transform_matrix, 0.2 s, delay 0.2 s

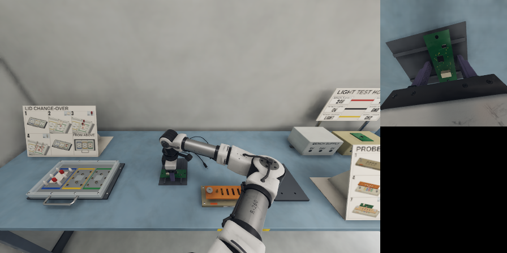R 689 96 21, 0 -1 -100, -100 -2 0, 64. Base. Camera 258 2 608, 82 2 -57, 2 -100 0
matrix: 0.020 -1.000 0.000 0.689 -1.000 -0.020 -0.007 0.096 0.007 0.000 -1.000 0.021; gripper: 0.064
base: 0.000 0.000 0.000

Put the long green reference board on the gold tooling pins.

matrix: 0.029 -1.000 0.000 0.689 -1.000 -0.029 -0.007 0.096 0.007 0.001 -1.000 0.021; gripper: 0.044
